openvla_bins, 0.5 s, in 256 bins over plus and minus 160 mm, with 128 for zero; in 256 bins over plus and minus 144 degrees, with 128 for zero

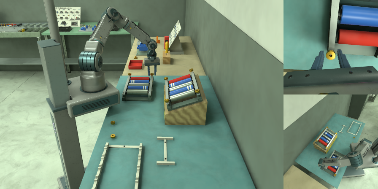R 77 -156 1877, 3 89 46, -100 6 -6, 36. Base. Camera 1637, -3 -89 -46

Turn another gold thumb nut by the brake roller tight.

129 127 128 126 77 102 84 128 128 128
